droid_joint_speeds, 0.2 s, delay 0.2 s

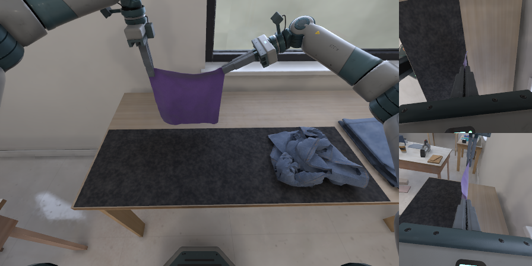R joints 83 38 -73 72 -45 68 -65, 726 -99 336, -2 88 -47, 100 2 0, 2. L joints 104 27 -93 72 103 -95 -44, 720 182 325, 0 -5 -100, 100 2 0, 2. Torso joints 727. Base. Head 0 49. Camera 136 0 649, 66 0 -76, 0 -100 0

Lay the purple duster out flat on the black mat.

[-0.18, 0.02, 0.04, 0.04, -0.06, -0.03, -0.32, 1.00, -0.13, 0.06, -0.01, 0.16, -0.09, 0.12, 0.08, 1.00, 0.000, 0.000, 0.000, 0.00, 0.00, 0.00]
